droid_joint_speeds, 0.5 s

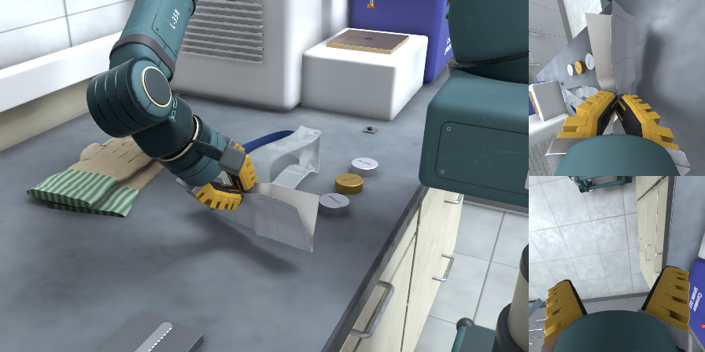R joints -34 50 -13 96 -11 45 33, 539 39 1042, 0 0 -100, 0 100 0, 87. L joints 84 72 -65 113 75 97 -132, -117 414 881, 59 -29 -75, -68 33 -66, 0. Torso joints 205. Camera -680 81 1229, 79 41 -45, 46 -89 -1

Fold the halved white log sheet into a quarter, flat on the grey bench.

[0.01, 0.01, 0.00, -0.01, 0.00, 0.01, -0.01, 0.00, 0.63, 0.01, 0.74, -0.74, -0.67, 0.31, 0.40, 1.00, 0.000]
